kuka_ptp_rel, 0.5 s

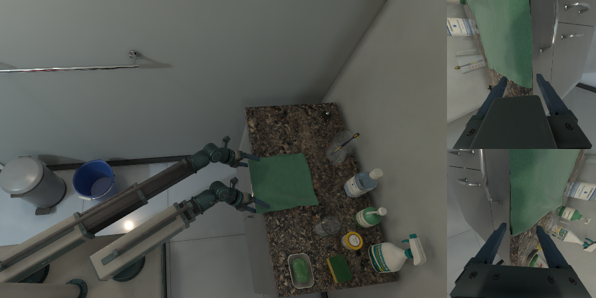R joints 62 11 10 -41 -55 137, 201 -724 883, -20 -76 -62, 0 -63 77, 66. L joints -63 196 194 29 -45 -129, 419 -720 884, 3 -79 -62, -1 62 -79, 66. Torso joints 542. Camera -75 -442 2075, 43 -12 -90, -11 -99 7

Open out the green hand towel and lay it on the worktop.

R: PTP_REL {A1 -0.11, A2 0.2, A3 0.3, A4 -0.33, A5 0.08, A6 0.27}
R: GRIP(50.1)
L: PTP_REL {A1 -0.15, A2 0.6, A3 0.6, A4 -0.27, A5 0.40, A6 -0.06}
L: GRIP(44.6)
